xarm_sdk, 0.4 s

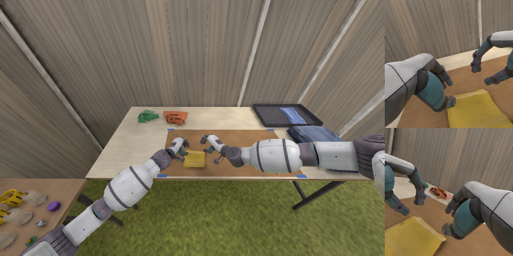R 675 -81 885, 37 42 -83, 84 24 49, 29, tips 22 33 154, 30 83 155, 6 83 154. L 657 39 877, 33 -42 -85, -93 0 -36, 29, tips 22 -33 153, 30 -82 155, 6 -83 155. Base. Head 0 42. Camera 119 0 1550, 74 0 -67, 0 -100 0
right.set_servo_cartesian([675.0, -80.9, 884.6, 149.1, -15.6, 114.8])
right.set_gripper_position(210)
right.move_thumb(21.5, 33.2, 153.5)
right.move_index(29.8, 83.0, 154.7)
right.move_middle(5.8, 83.0, 154.3)
left.set_servo_cartesian([657.3, 38.8, 876.6, -157.0, -22.9, -99.6])
left.set_gripper_position(210)
left.move_thumb(21.7, -33.1, 153.0)
left.move_index(29.7, -82.5, 154.7)
left.move_middle(5.9, -83.2, 154.5)
base.move(0.0, 0.0, 0.0)
head.move(-0.1, 42.0)

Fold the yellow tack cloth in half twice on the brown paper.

right.set_servo_cartesian([649.1, -59.6, 868.0, 149.6, -20.6, 102.7])
right.set_gripper_position(211)
right.move_thumb(21.6, 33.0, 153.5)
right.move_index(29.8, 82.8, 154.7)
right.move_middle(5.9, 82.8, 154.3)
left.set_servo_cartesian([648.1, 34.1, 866.6, -150.3, -21.3, -101.8])
left.set_gripper_position(213)
left.move_thumb(21.7, -32.9, 153.0)
left.move_index(29.7, -82.7, 154.7)
left.move_middle(5.9, -83.4, 154.6)
head.move(-0.1, 41.9)
